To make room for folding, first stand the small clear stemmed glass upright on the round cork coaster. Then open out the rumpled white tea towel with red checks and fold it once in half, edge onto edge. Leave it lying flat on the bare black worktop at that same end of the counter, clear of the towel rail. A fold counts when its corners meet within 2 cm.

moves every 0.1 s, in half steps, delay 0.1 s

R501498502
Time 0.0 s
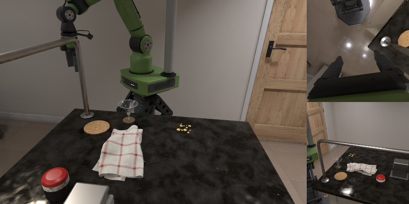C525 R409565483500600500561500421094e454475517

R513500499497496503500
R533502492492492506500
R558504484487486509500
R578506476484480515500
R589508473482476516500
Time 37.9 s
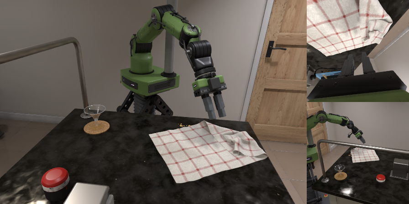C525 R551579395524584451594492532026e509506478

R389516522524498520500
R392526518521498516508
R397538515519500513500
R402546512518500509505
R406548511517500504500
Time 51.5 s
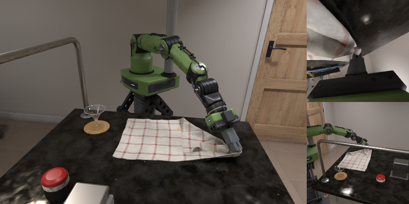C525 R569601380535564432591494541003e519537472

hold
R499498504500500500525
hold
hold
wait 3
R499486504
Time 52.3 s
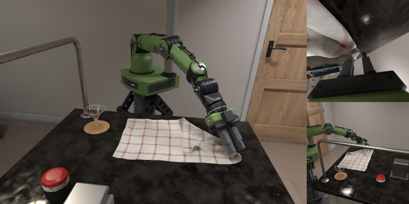C525 R569601380535564432591494541028e519537472

R497470505
R488452505
R480436507502500500500
R461444509505502503505
R432470509510506509500
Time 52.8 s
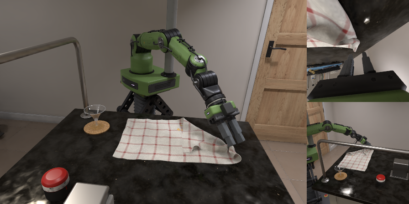C525 R567592380535564432591494541028e517528473

R409496510514508512509
R402506510516508510500
R402512510516508510513
R404512511515508512500
R417510510514508510500
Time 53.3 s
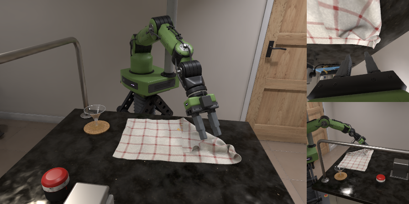C525 R545590383525575438594497534041e507516473

R438504509511506507500
R463504507507504506500
R484500504
hold
hold
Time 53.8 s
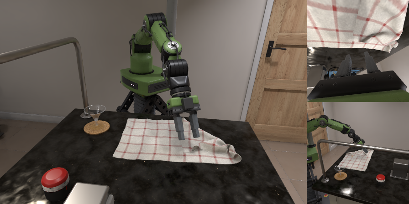C525 R530593384517581444595500530041e502514472

hold
hold
hold
R503496503
hold
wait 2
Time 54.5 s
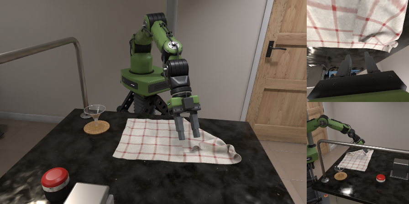C525 R531592384517581444595500530041e502514472

R498514508504504499500
R499532514507508496497
R500546516510510494500
R498546516509510496500
R499538512507508498500
R500526506
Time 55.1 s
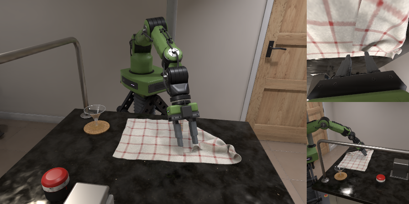C525 R530602386516584448597496523038e503519470

R501512504
hold
hold
R500498502500500500490
R500498502500500500490
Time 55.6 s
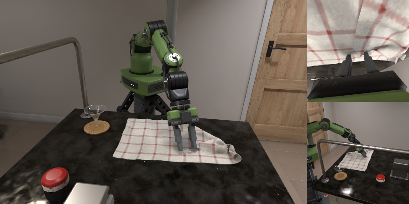C525 R530605387516584449597495522038e503521470

R499498504500500500490
hold
R501498502500500500490
R501496502500500500490
R501496502500500500490
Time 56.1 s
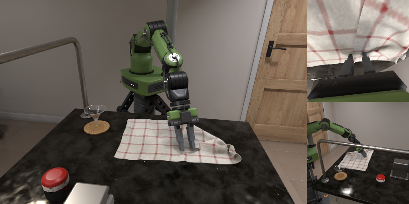C525 R530606387516585449597495522028e503522470

R499498504500500500490
R499498504
R500496502500500500491
R500496502500500500491
R500498502500500500495
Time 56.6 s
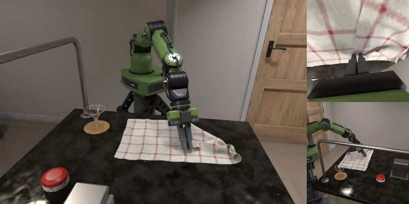C525 R530605387516585449598495522007e503522470

hold
hold
R501496504
hold
hold
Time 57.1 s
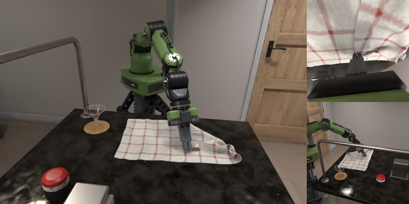C525 R530605387516585449598495522002e503522470

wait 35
R505480505497498503500
R510460511497496505500
R516444517497494505500
R521440522499494506500
R534436529503492503500
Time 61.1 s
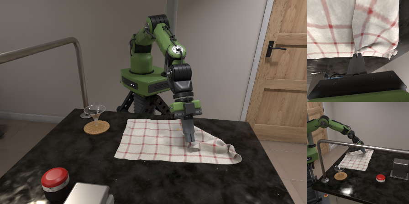C525 R533597389515584448597498525002e504516472

R548436539508490500500
R556440547511488499500
R563448553511486497500
R566462556512484495500
R572476559510484492500
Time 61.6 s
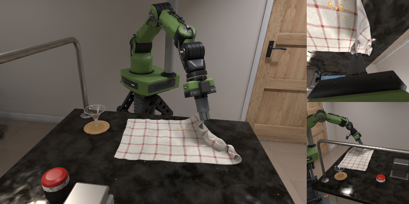C525 R547582400521588457594495535002e508505479

R575492562510482492500
R575508562510482492500
R568524556508484492500
R561538553506486491500
R552550546506488493500
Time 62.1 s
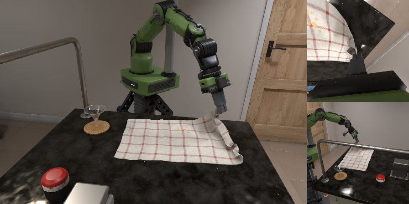C525 R566585415533589468587485548002e512503482

R547556541506490493500
R539556533503492495500
R530552528503494495500
R521544522
R513536514
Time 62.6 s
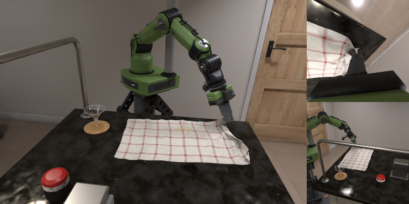C525 R577600424539589475582479553002e517511479

R506520508
hold
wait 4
R498498501
hold
hold
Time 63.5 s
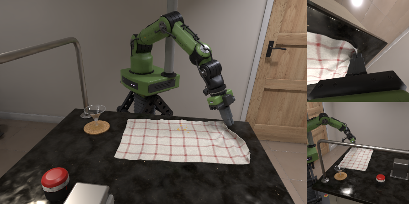C525 R579604425539588475582479553002e518514479

hold
R489478501500508500500
R479460503501516502500
R468446502503524503500
R462442503505528503500
R455440499507532506500
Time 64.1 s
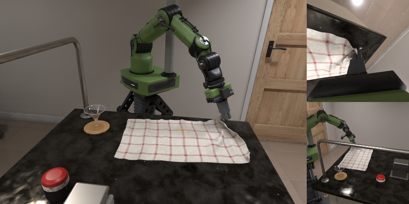C525 R574595425535589471588479542002e517508481

R452442496511534507500
R450446495513534507500
R450448495512534509500
R450448495510534509500
R447450497511536507500
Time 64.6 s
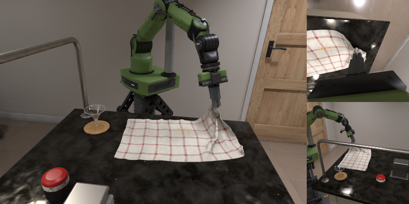C525 R561581423519594472598483511002e513498486

R443456498511536507500
R440464499508536508500
R438472501506536508500
R435480502504536507500
R429488505500536508500
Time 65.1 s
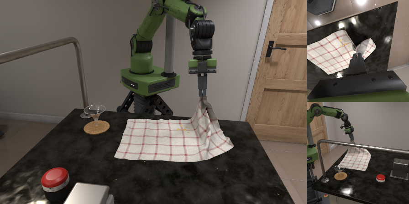C525 R545572423505597475597489476002e511493489

R426494506500536508500
R426498506498536508500
R424502506498536508500
R424502508498536508500
R426502508499536506500
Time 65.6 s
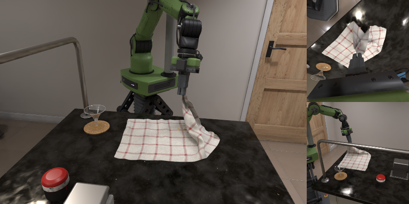C525 R525571424490596475584495446002e506489490

R427506510498536508500
R427512510498536508500
R429522511498536508500
R431530513498536510500
R432540516496534509500
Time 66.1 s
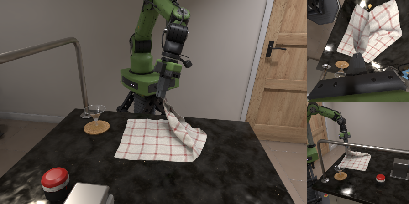C525 R506576426476595479561499421002e502488489

R435550519496534509500
R435554519498536510500
R437558519497536512500
R440556518495534511500
R444552517496530509500
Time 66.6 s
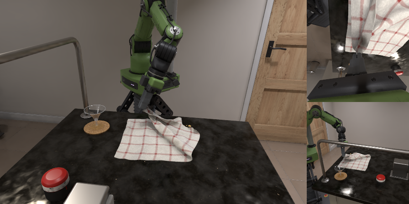C525 R488591430461591487533500405002e499495483

R452544517498526508500
R459538514499520506500
R467532510499516504500
R473526510499514504500
R484514506
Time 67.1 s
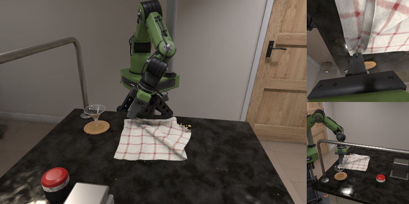C525 R477602433454589494512500401002e497503477

R495504505
hold
hold
hold
R500496502500502500500
R501498504
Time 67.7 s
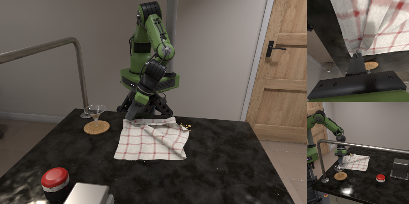C525 R476604433453588495510500401002e496505476

R501500511
R502500515
R502500517
R501500513498500500526
hold
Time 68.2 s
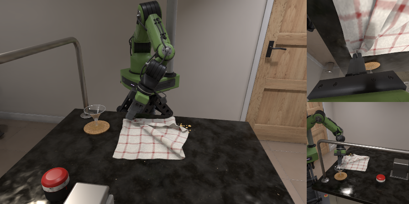C525 R476604435453588496509500400002e496504476

hold
R501498502
hold
hold
R501488502
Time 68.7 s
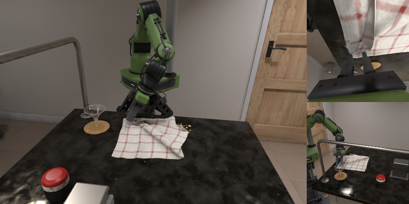C525 R476604436453588495509499400028e496504476

R505470503
R514452503
R520438503
R536442497501502494503
R557458488500504484500
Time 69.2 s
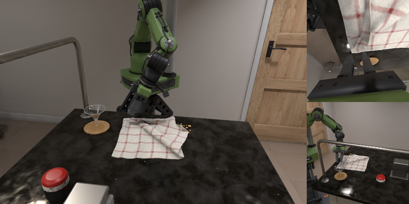C525 R479595436453588495510499400028e497498480

R576478478500508475504
R585494472501510471500
R593504468500508469500
R595506468500508467500
R592506470500510467505
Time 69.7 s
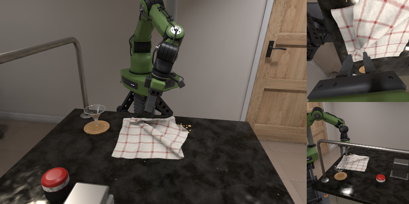C525 R499590429473596498503498400032e499499480

R593506468500510467500
R593506468498510468500
R593504468498508468500
R582502471499508471503
R563502479500506477500
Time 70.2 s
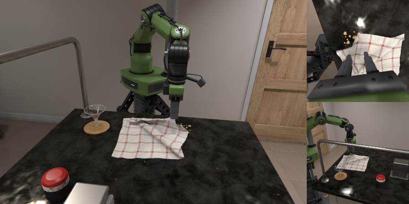C525 R524592420502600499494499400037e500509474

R540500488500504485500
R517498496
R504498501499500498500
hold
hold
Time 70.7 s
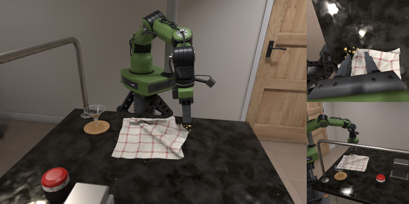C525 R533593416513599499491500400040e502514472

R499502506501514502500
R500506508503528505500
R501508511502534507500
R499508510502536507503
R498508510502536507500
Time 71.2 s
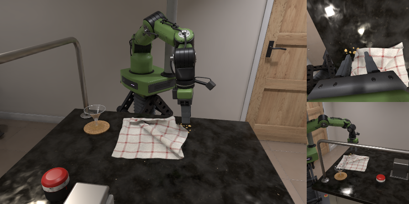C525 R533594417511599498474501403040e503515472

R499508510502536507500
R501508513502534507500
R499508512502534507504
R499510510502536507500
R499512510502534507500
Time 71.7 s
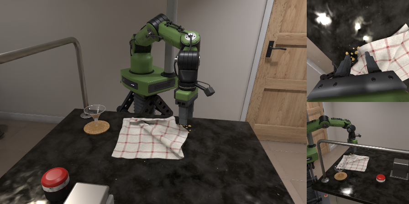C525 R533597419504600499444501417044e507517472

R499524510501526504500
R500532508501518504500
R497534505501510502500
R499528504
R500514502
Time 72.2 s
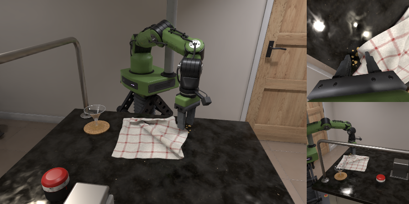C525 R533604420500600500428500431044e510523471

R499502504
hold
R499496504498500500460
R501498502498500500460
R500498502500500500460
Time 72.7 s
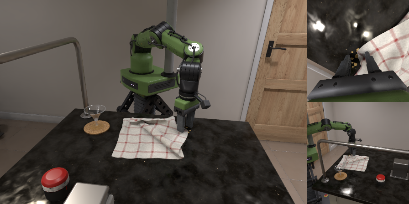C525 R533607420500600500427500431044e509524471

hold
R499496504500500500471
hold
hold
hold
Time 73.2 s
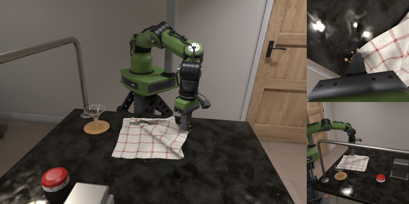C525 R533606420500600500427500431002e509524471

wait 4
R501498504
hold
hold
R499498504
hold
R497494503
R494478500
R491458496
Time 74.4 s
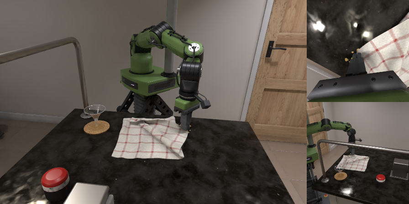C525 R533606421500600500427500431002e509524471

R484442490498500500500
R478434482496500499500
R466428471490502498500
R456426462484504496500
R443432455483504496500
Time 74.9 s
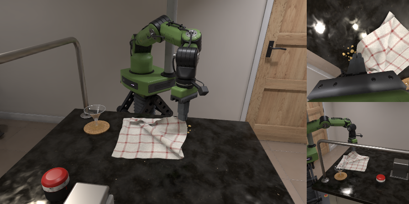C525 R528592416501600496427498432002e508517473

R437440449480504497500
R430456443478504498500
R426470442475504500500
R422480441473504499500
R420486441473504499500
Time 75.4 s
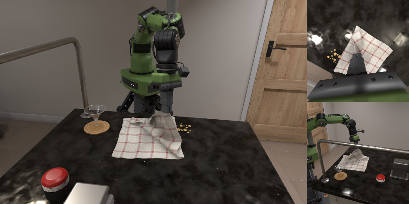C525 R511579401503597478425487436002e496510472

R423494447475504500500
R429504455479502501500
R439512464483502502500
R445520472484502504500
R450526477486502505500
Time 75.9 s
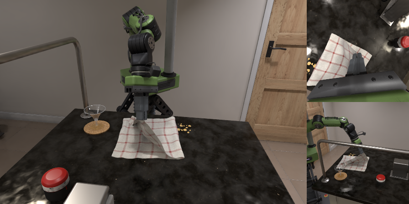C525 R491579387502591459423475442002e481511471

R451528481489500503500
R456526485491500504500
R464522487493502502500
R479512493
R494502500498500501500
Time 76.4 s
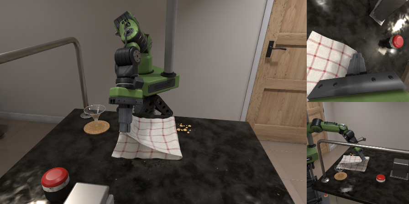C525 R479586381498587451423467445002e473516470

hold
hold
hold
R499498504
hold
hold
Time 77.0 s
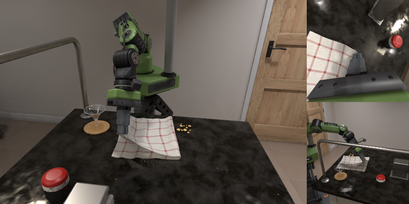C525 R478587381498586450423466445002e473516470

hold
R503496503
R515498500498500500500
R528502495497500497500
R539504493497500497500
R541506494495498497500
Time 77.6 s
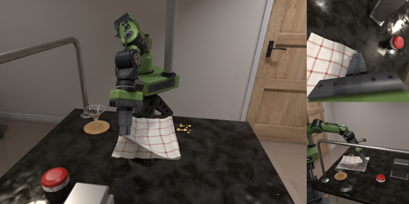C525 R481587380498586449423466446002e474517469

R536514495495498497500
R530522495495498497500
R522528495494500499500
R515532498496500499500
R511534499496500499500
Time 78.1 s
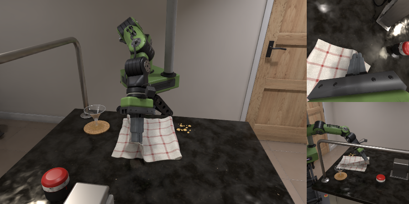C525 R489593378501584446423466446002e477521468

R506530500496500499500
R504516501
hold
hold
hold
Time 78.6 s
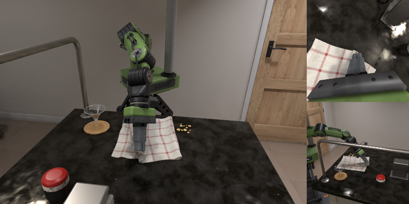C525 R491599377502583444423466447002e477525466

hold
R499498504
hold
R507500504
R516502504
R520506503499500498500
R520506503499498498526
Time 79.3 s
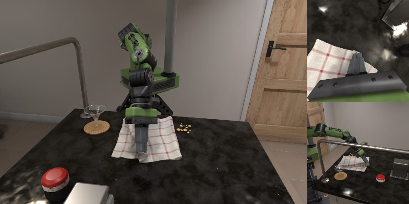C525 R493600377502583444422466447002e478526466

R514502503500498498500
hold
hold
hold
hold
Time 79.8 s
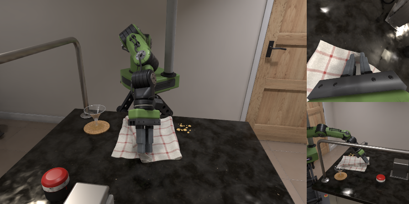C525 R495601377504583444422467446024e479527466

hold
R499482510
R499462518
R497442528
R497434536501496502503
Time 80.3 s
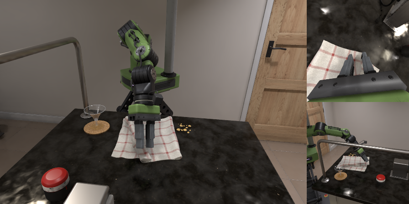C525 R495596379504583444422467446028e478523467

R496444548507488504500
R493466562515480508504
R492486566518474509500
R492498564520472509500
R491506562520470509500
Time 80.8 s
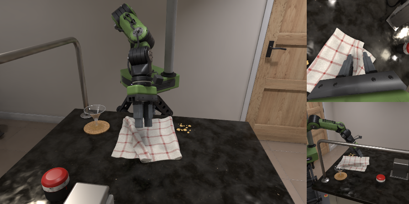C525 R494587393507588453434469432032e471508473

R493508562520470511503
R490506564520470511500
R492506564520472509500
R490506564518472509500
R489506561518470511504
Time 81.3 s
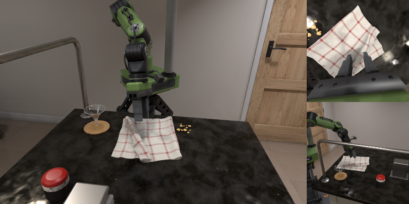C525 R491589409508596472458478412035e469503477

R489504561520470511500
R491504562520472509500
R490504564520472509500
R488504563518472511503
R490502557516474510500
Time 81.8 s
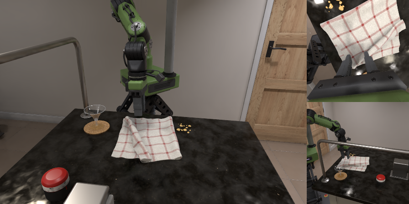C525 R488591425504599490485491402042e469498480

R491502551516476508500
R494502533511486505500
R499500514
hold
R501496502500500500500
R501498502500498500497
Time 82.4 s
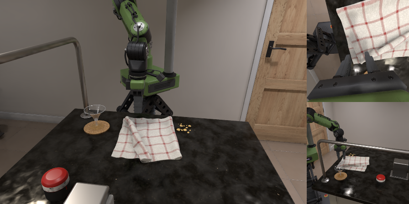C525 R487592433500600500499500400042e471496481

R509514504498500500500
R518534509496500501500
R528548511494500500500
R532554510492500500500
R523548508494500500500
